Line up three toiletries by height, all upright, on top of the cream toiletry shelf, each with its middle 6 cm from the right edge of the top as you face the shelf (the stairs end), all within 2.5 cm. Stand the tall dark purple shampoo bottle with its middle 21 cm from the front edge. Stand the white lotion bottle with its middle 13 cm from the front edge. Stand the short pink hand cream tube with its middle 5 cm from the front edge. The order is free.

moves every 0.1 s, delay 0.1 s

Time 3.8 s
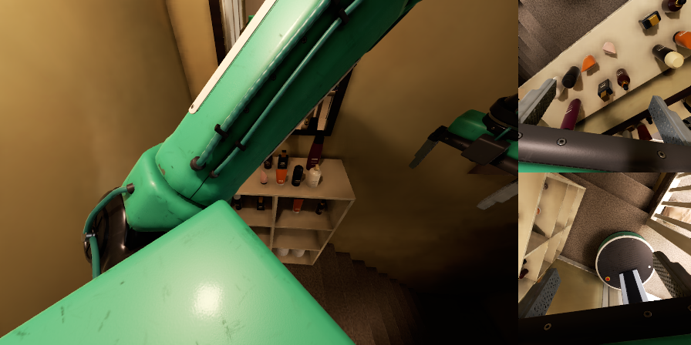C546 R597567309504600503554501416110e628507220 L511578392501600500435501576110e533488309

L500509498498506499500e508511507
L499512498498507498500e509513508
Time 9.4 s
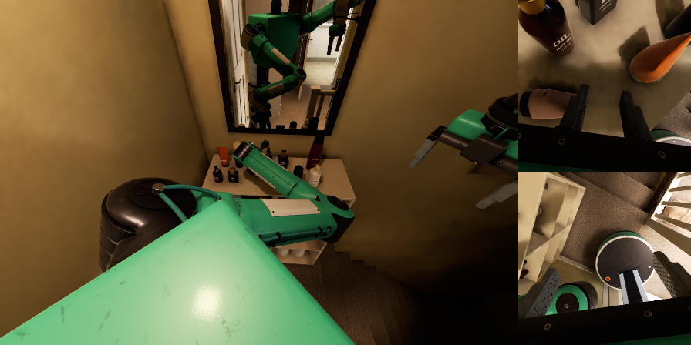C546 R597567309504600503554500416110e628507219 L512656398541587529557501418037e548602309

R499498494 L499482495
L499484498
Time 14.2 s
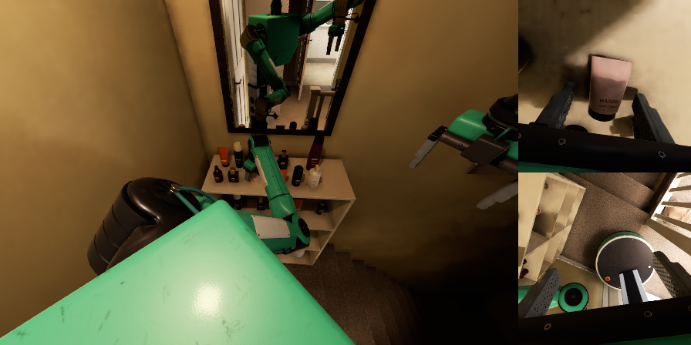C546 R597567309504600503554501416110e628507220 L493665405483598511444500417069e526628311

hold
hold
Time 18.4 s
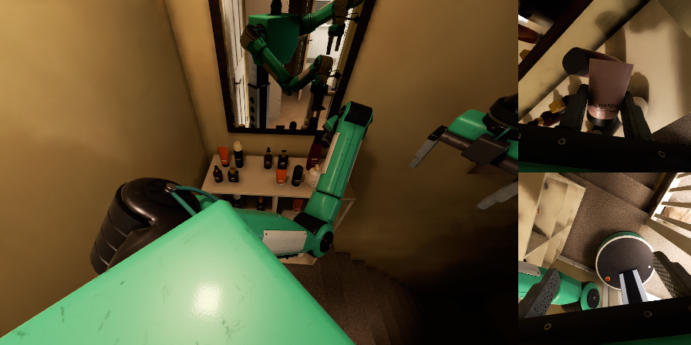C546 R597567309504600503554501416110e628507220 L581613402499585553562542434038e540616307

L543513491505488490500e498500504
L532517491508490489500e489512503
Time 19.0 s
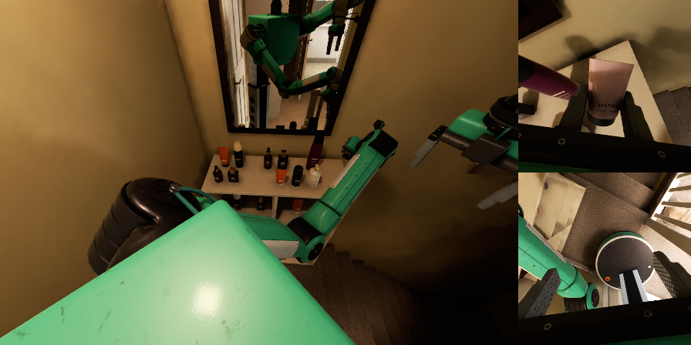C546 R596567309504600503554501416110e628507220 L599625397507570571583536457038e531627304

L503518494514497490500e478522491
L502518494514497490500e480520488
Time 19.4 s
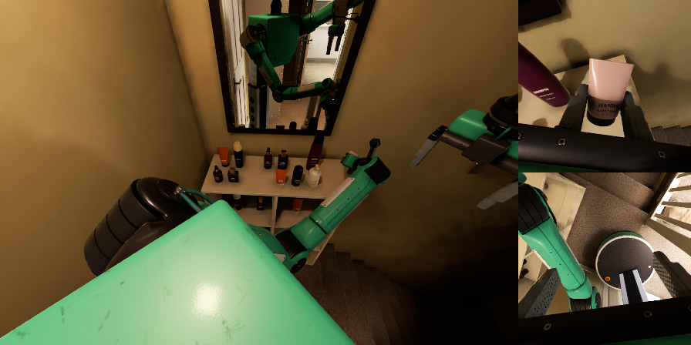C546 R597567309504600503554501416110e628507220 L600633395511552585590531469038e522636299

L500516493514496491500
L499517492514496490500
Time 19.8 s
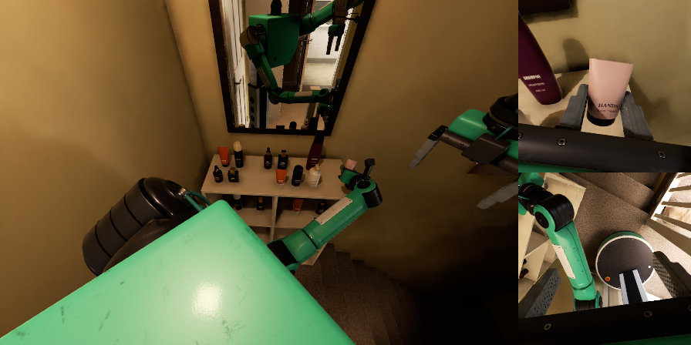C546 R597567309504600503554501416110e628507220 L600641392511531594596522481038e515641295

L499516493514495490500
L499517492513495490500
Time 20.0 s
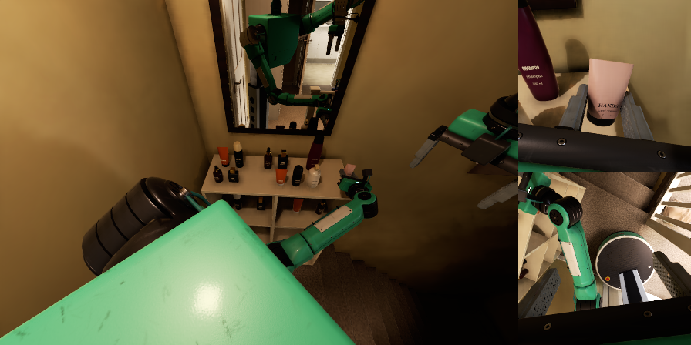C546 R597567309504600503554501416110e628507220 L600645390509520598598517487038e512643295

L499517492513495490500
L498518492512495490500
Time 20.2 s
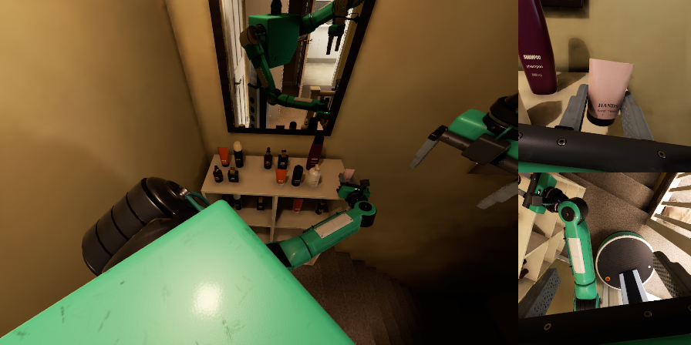C546 R597567309504600503554501416110e628507220 L600649389506509599599511493038e512643296

L498520493511495491500
L499523495508497493500
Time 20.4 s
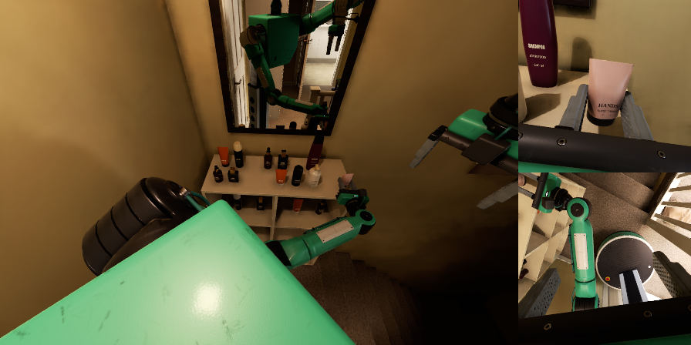C546 R597567309504600503554501416110e628507220 L600654387503500600600504497038e513642298

L499523497504498496500
L498517499502499498500
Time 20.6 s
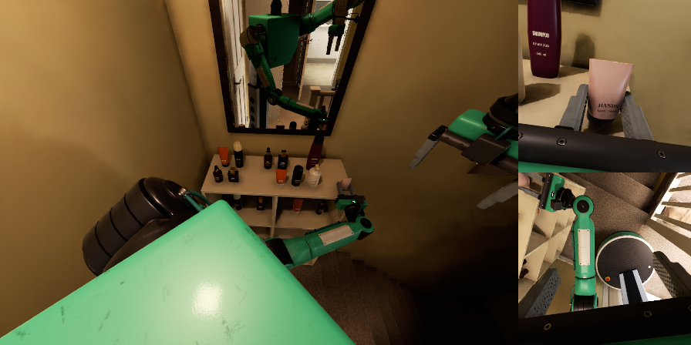C546 R597567309504600503554501416110e628507220 L600659386501496600600501499038e514641299

L499509499
L498506499
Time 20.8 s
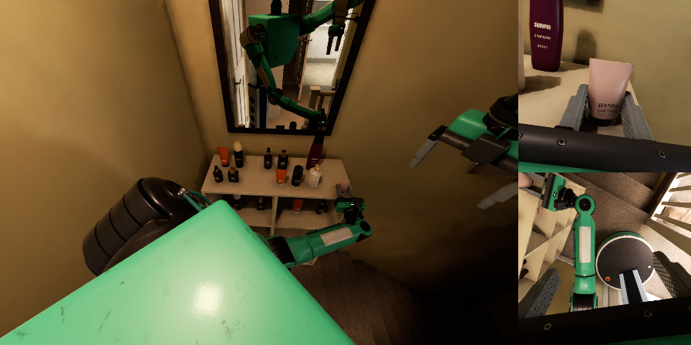C546 R597567309504600503554501416110e628507220 L600661387501494600600500499038e515640300

hold
hold
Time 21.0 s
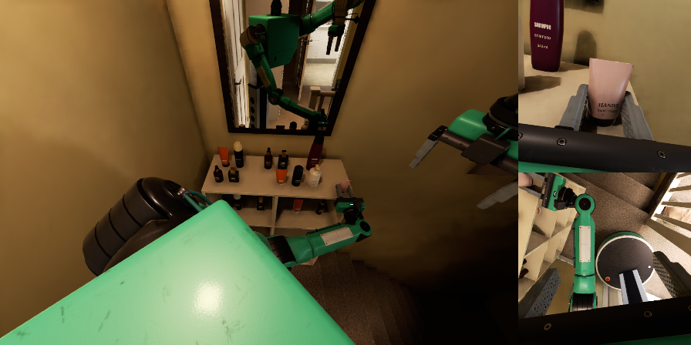C546 R597567309504600503554501416110e629507221 L600661387501494600600500499038e516640300

hold
L498506499498500501533
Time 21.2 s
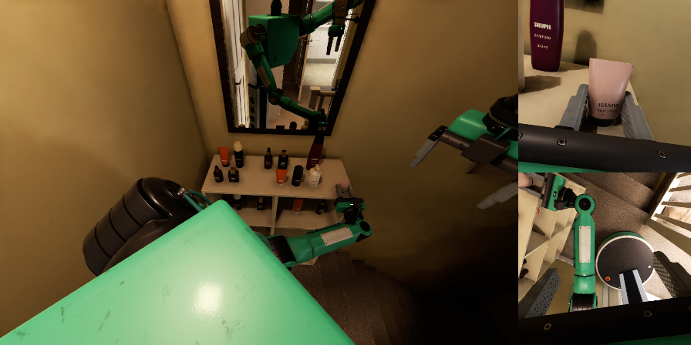C546 R597567309504600503554501416110e629507221 L600661387501494600600500499038e516640300

hold
hold
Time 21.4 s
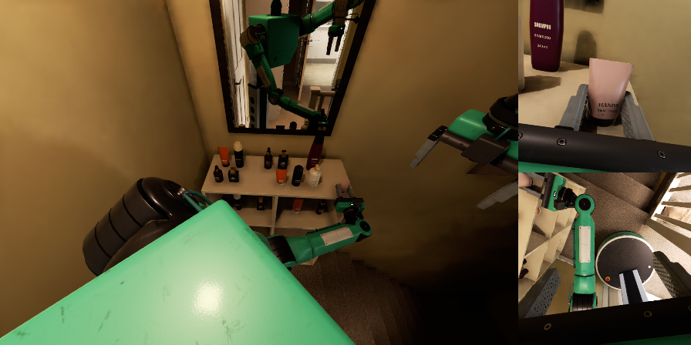C546 R597567309504600503554501416110e628507221 L600662387501495600600500499059e515640300

L500498500
hold
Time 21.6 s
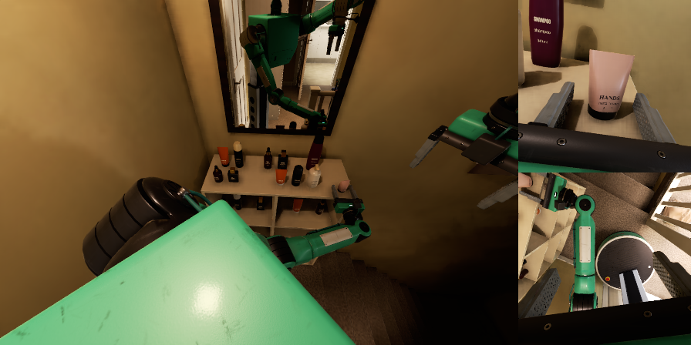C546 R597567309503600503554501416110e628507220 L600662386501496600600500499071e515640299

hold
L498498496
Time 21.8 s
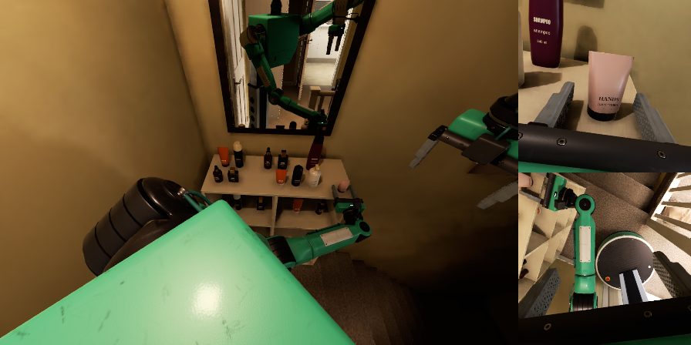C546 R597567309504600503554501416110e628507220 L600662386501496600600500499071e515640299

L499497491
L499494481e497503493
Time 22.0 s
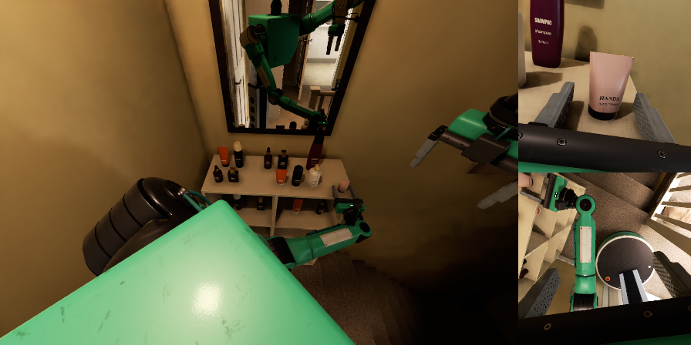C546 R597567309504600503554501416110e628507220 L600662385501496600600500499071e515641298

L498489468e491507487
L495480468497500500500e486509488
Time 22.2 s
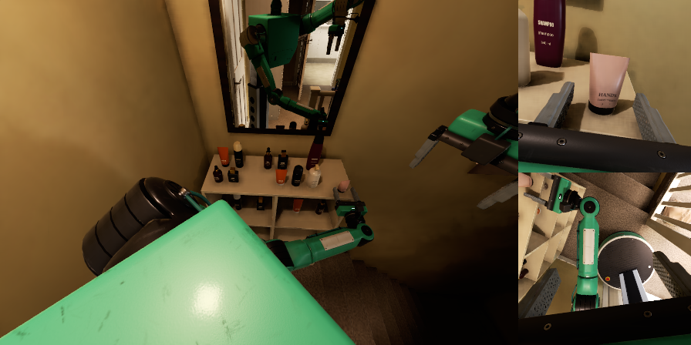C546 R597567309503600503554501416110e628507220 L600660378501496600600501499071e512643295

L489467485491500500500e483509499
L485458505487500500500e486506505
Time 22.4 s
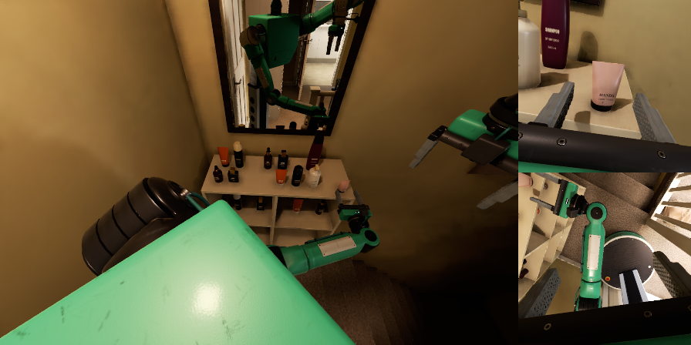C546 R597567309503600503554501416110e628507221 L598653374501503600600501499071e508645294

L484456519484500500500e496502504
L483459526483500501505e505497504
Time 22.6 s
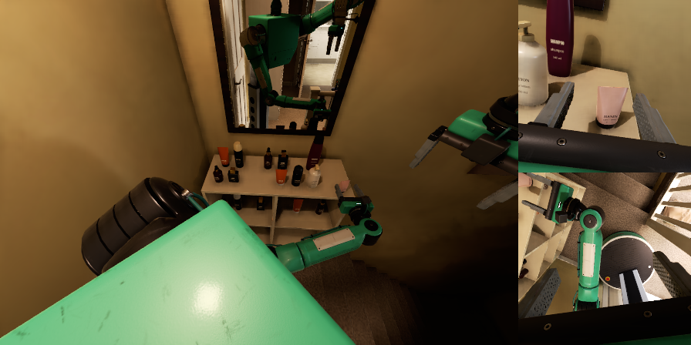C546 R597567309504600503554501416110e628507220 L595643378501515599600500499071e506646295

L482461528483500501500e511493507
L481462529482500500500e516490510
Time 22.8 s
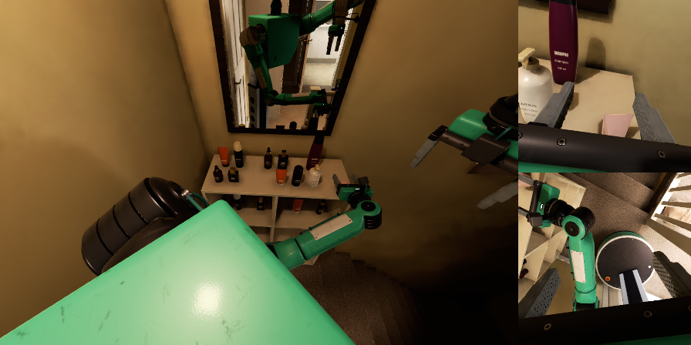C546 R597567309503600503554501416110e628507220 L591635384501528596600501498076e508645296

L481466529482500500500e520487515
L481471528482500501503e522484519
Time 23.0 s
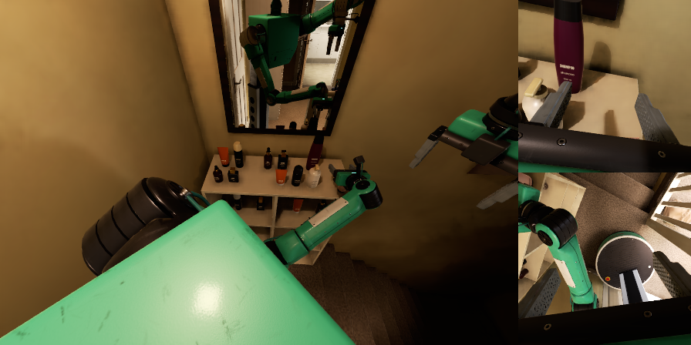C546 R597567309504600503554501416110e628507220 L587627391502542591600500498076e512642299

L480475528481500501500e522481523
L480478528481500501505
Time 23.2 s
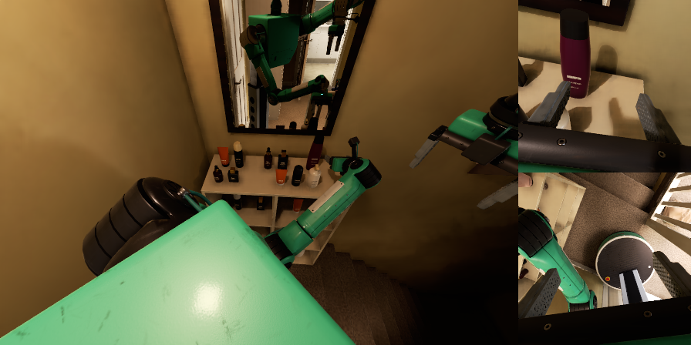C546 R597567309504600503554501416110e628507220 L583622397502555584600501497079e517638303

L481482528482500501500
L481486526482500500504
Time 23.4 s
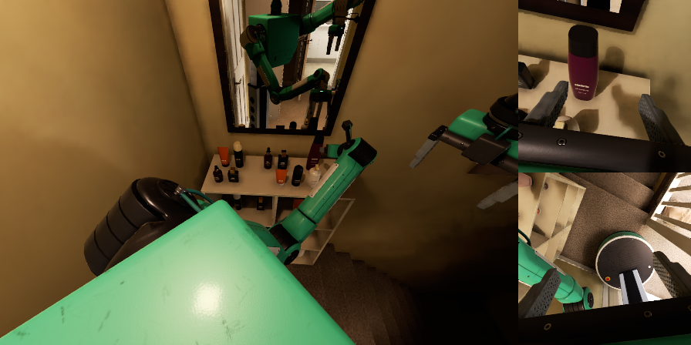C546 R597567309504600503554501416110e628507220 L579618404502566575600501497084e521633309

L482489524483501500500
L484492520486501500500
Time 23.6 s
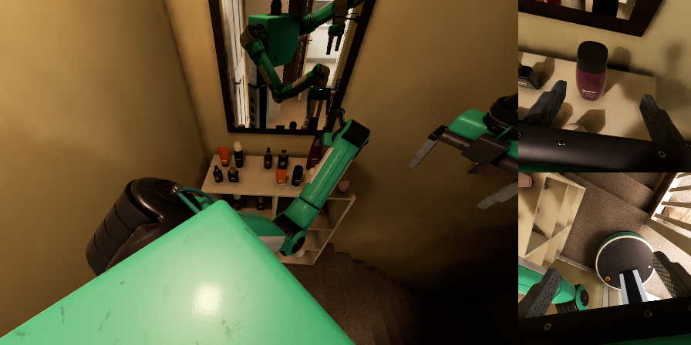C546 R597567309504600503554501416110e628507220 L575616409502576566600501496088e525628315

L489495513490500500500
L494497506494500500500
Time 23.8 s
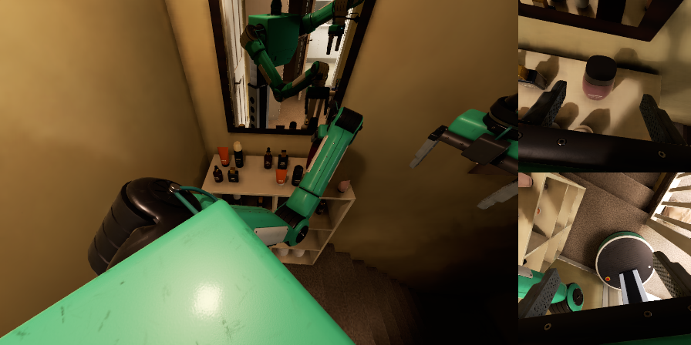C546 R597567309504600503554501416110e628507220 L573615413503581559600500495088e527624319

L497498502
L498499500500500500505
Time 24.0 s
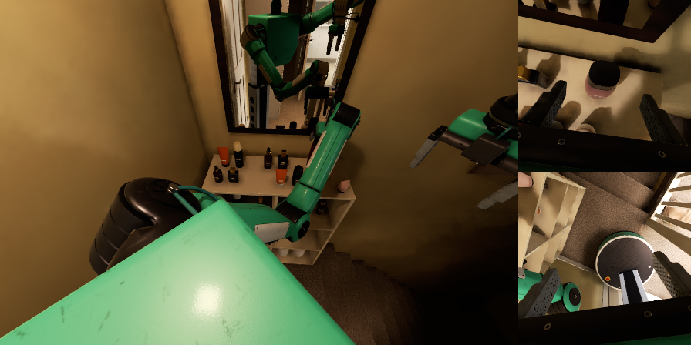C546 R597567309504600503554501416110e628507220 L572615413503582557600500495088e527623320

hold
L499499499500499500497
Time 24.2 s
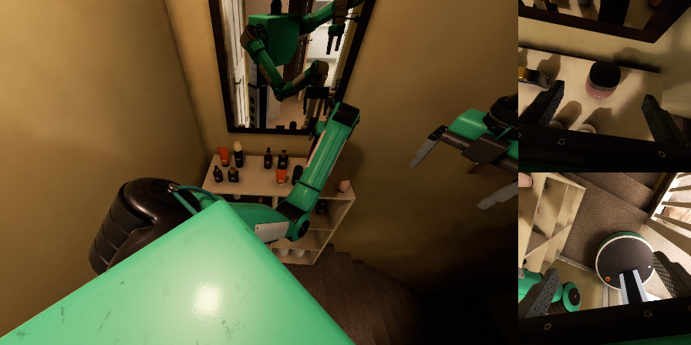C546 R597567309504600503554501416110e628507220 L572615413503582557600500495093e527623320

hold
hold
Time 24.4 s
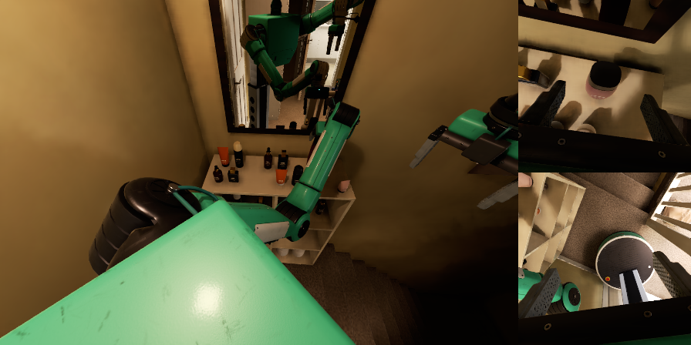C546 R597567309504600503554501416110e628507220 L572615413502582557600500496090e527623320

L499503501
L499510504501500500495
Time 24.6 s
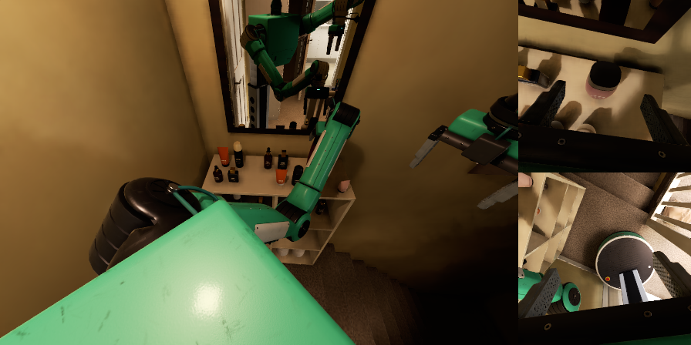C546 R597567309504600503554501416110e628507220 L572616414502582557600500496090e527623320

L499520510501499500500
L500528514501498500500
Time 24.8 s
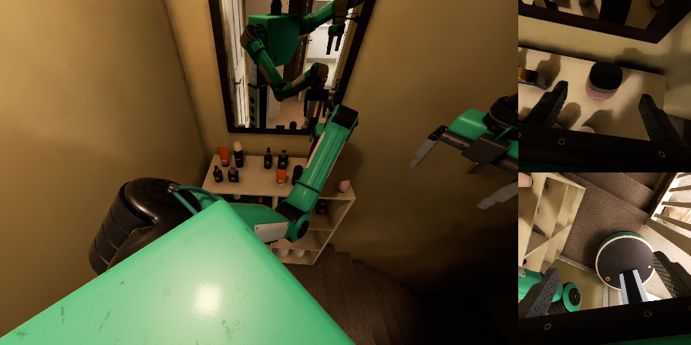C546 R597567309504600503554501416110e628507220 L572620416502582558600500497085e526624320

L500530516501498500500
L499527516501499500500
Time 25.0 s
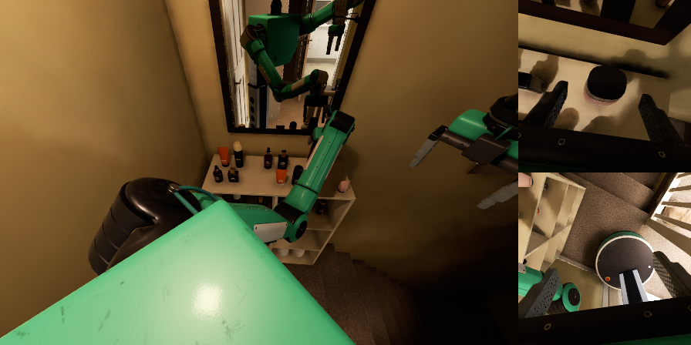C546 R597567309504600503554501416110e628507220 L572627420500581558600501498085e525625320

L499519512
L499511507501500500503
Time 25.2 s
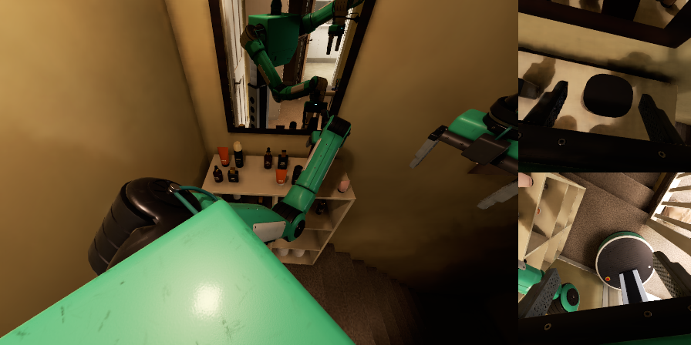C546 R597567309504600503554501416110e628507220 L572632423500581558600501499085e523625321

L499503503
hold
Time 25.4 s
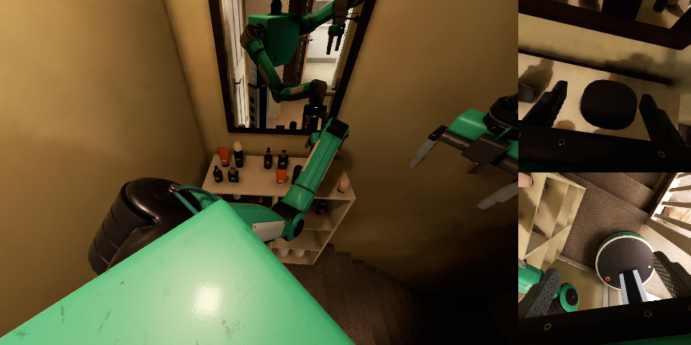C546 R596567309504600503554501416110e628507220 L572633424500581559600501499088e523626321

L500498499500500500496
L500499499500500500460
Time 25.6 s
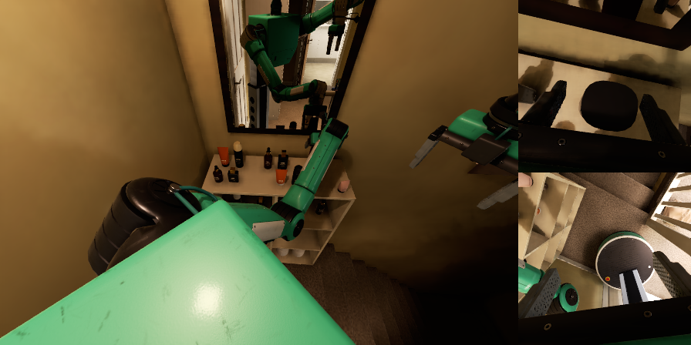C546 R596567309504600503554501416110e628507220 L572633424500581559600501499084e523625321

L499499499500500500460
L499499499
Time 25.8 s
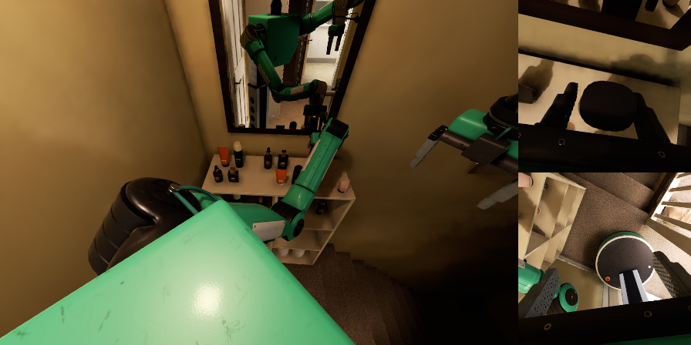C546 R597567309504600503554501416110e628507220 L572633424500581559600501499052e523625321

hold
L500498499
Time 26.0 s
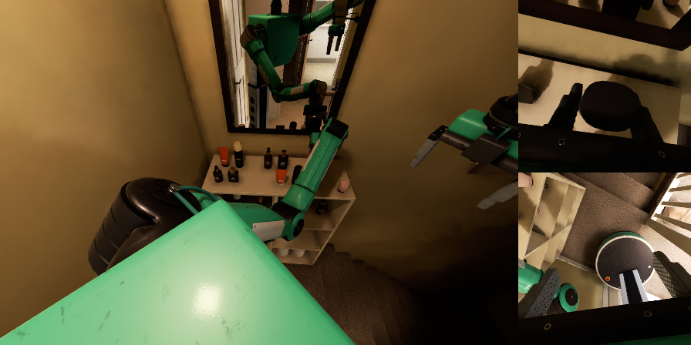C546 R597567309504600503554501416110e628507220 L572633424500581559600501499051e523625321

L500492499
L499486499500500500490
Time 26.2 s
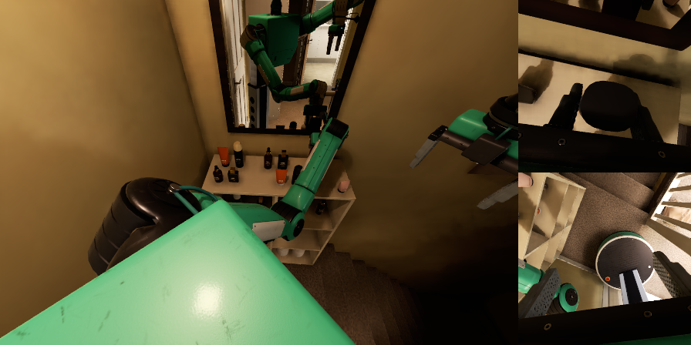C546 R597567309504600503554501416110e628507220 L572633424500581559600501499051e524625321

L499483498
L499484497
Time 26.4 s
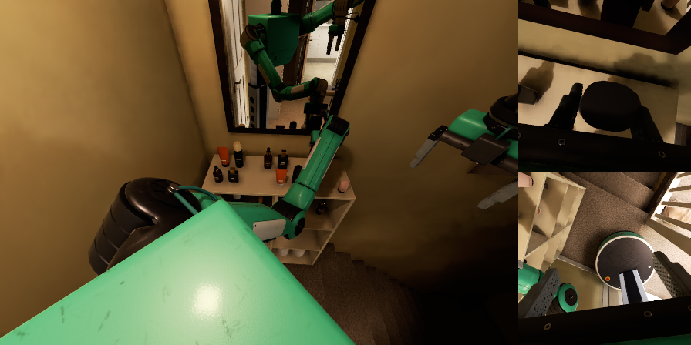C546 R596567309504600503554501416110e628507220 L572630424500581559600501499051e524624322

L499488498e500496505
hold
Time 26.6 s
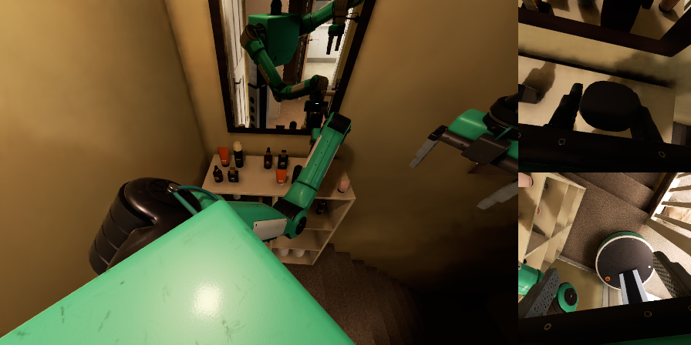C546 R596567309504600503554501416110e628507220 L572627424500581559600501499051e525623323

hold
hold
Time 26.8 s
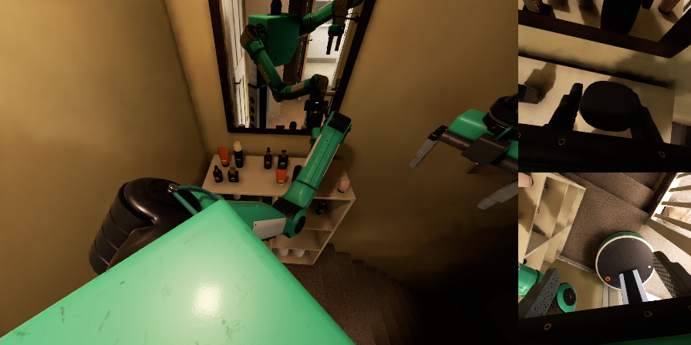C546 R596567309504600503554501416110e628507220 L572627424500581559600501499051e524623323

L506498500
L514497500500501500500
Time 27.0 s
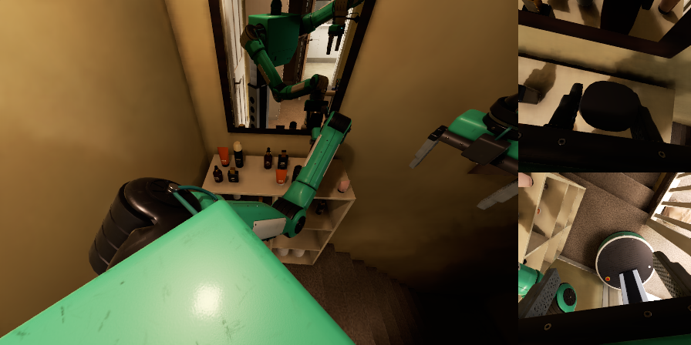C546 R596567309504600503554501416110e628507220 L573627424500581559600501499051e525623323

L528497502
L539498504501502499500
